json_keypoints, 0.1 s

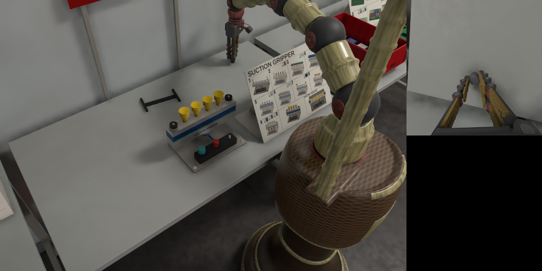R 776 -311 47, 0 0 -100, -18 98 0, 24. Base. Camera -195 831 1018, 50 -48 -72, -70 -72 -1
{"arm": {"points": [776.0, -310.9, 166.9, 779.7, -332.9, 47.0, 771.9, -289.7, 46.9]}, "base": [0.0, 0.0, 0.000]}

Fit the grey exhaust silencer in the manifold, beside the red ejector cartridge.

{"arm": {"points": [775.3, -310.8, 167.9, 778.1, -327.8, 47.9, 772.1, -294.4, 47.8]}, "base": [0.0, -0.2, 0.000]}
